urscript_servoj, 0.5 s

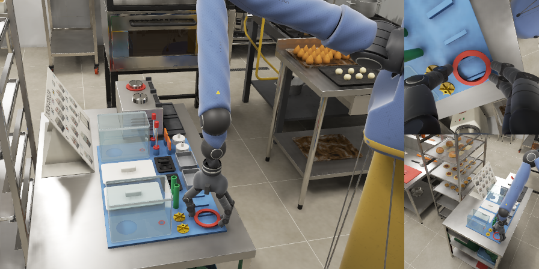R joints -50 123 6 117 -38 -1 28, 549 -547 34, 1 0 -100, -27 96 0, 80, tips 0 -52 177, 15 50 178, -15 50 178. Torso joints 835. Base. Camera 1535 -42 1000, -75 -42 -51, -51 86 6
servoj([-0.8725, 2.1531, 0.1042, 2.0498, -0.6555, -0.0233, 0.4966])
rq_move(121)
set_thumb([0.000, -0.052, 0.177])
set_index([0.015, 0.050, 0.178])
set_middle([-0.015, 0.050, 0.178])
set_torso([0.835])
set_base([0.000, 0.000, 0.0000])

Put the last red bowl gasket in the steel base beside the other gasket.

servoj([-0.6623, 2.0955, 0.0384, 2.1077, -0.7753, 0.0269, 0.5250])
rq_move(146)
set_thumb([0.000, -0.043, 0.176])
set_index([0.015, 0.045, 0.178])
set_middle([-0.015, 0.043, 0.178])
set_base([0.000, 0.000, 0.0001])
